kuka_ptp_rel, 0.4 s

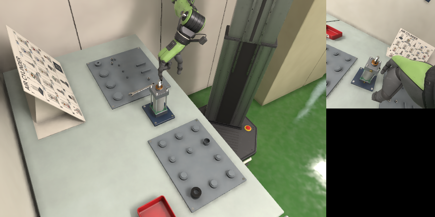R joints -19 33 131 -89 72, 359 -319 164, 8 10 -99, 61 -79 -3, 41, tips 15 9 125, 15 86 126, 6 44 74, -10 41 66. Torso joints 901. Base. Camera 1123 -170 881, -62 -14 -77, -26 97 3

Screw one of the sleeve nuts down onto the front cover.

PTP_REL {A1 -1.15, A2 -0.73, A3 1.61, A4 -0.38, A5 3.15}
GRIP(63.7)
SET_thumb({thumb_x 0.4, thumb_y -15.6, thumb_z -0.8})
SET_index({index_x 0.5, index_y 15.8, index_z -0.8})
